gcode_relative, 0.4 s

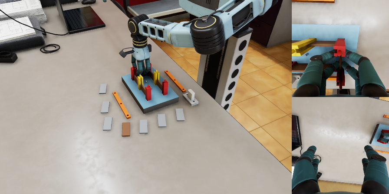R 383 -360 312, 0 0 -100, 0 100 0, 112, tips 19 -66 131, 19 66 131, -19 66 131, -19 -66 131. L 388 -45 60, 0 0 -100, -17 -99 0, 1, tips 19 8 131, 19 -9 131, -19 -8 131, -19 9 131. Camera 869 690 680, -42 -62 -66, -82 58 -2

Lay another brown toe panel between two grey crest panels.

T2 G91 G1 X-0.2 Y0.1 Z61.3 A0.0 B0.0 C0.0 S0.0
